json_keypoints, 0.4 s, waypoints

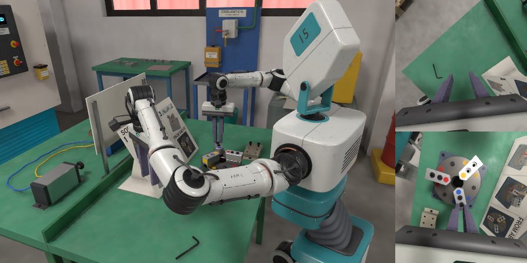R 452 9 135, 0 0 -100, 87 49 0, 12. L 380 440 199, 0 0 -100, 99 -16 0, 50. Base. Camera -234 885 697, 61 -67 -42, -74 -67 -2
{"right": {"points": [451.6, 9.1, 255.0, 437.7, 1.1, 135.0, 465.5, 16.6, 135.0]}, "left": {"points": [379.5, 440.6, 318.6, 413.9, 434.9, 198.6, 345.2, 446.0, 198.6]}, "base": [0.0, 0.0, 0.000]}

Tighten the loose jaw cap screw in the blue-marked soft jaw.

{"right": {"points": [452.4, 9.3, 255.0, 432.4, -1.5, 135.2, 470.9, 19.3, 134.9]}, "left": {"points": [379.7, 439.8, 318.4, 414.3, 434.3, 198.5, 345.5, 445.5, 198.3]}, "base": [-0.1, 0.0, 0.000]}
